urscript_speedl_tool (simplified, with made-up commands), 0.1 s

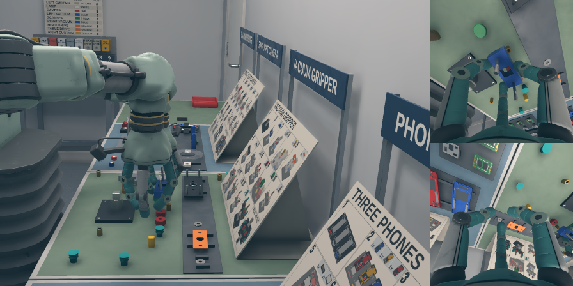R -113 372 826, -1 100 0, 3 0 100, 27, tips 0 -21 147, 19 10 146, -19 10 146. L -127 443 1119, 1 100 0, 100 -1 2, 46, tips 0 33 148, 28 -11 149, -29 -11 149. Base. Camera 523, 1 28 96, 100 -4 0

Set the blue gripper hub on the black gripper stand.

right: speedl(in_tool([0.000, 0.000, 0.000, 0.00, 0.00, 0.00]), a=5)
right: rq_move(206)
right: set_thumb([0.000, 0.000, 0.000])
right: set_index([0.000, 0.000, 0.000])
right: set_middle([0.000, 0.000, 0.000])
left: speedl(in_tool([-0.002, -0.210, -0.054, -0.01, 0.00, -0.16]), a=5)
left: rq_move(199)
left: set_thumb([0.000, -0.058, -0.011])
left: set_index([-0.002, -0.009, 0.006])
left: set_middle([-0.010, 0.012, 0.005])
set_base([0.000, 0.000, 0.00])
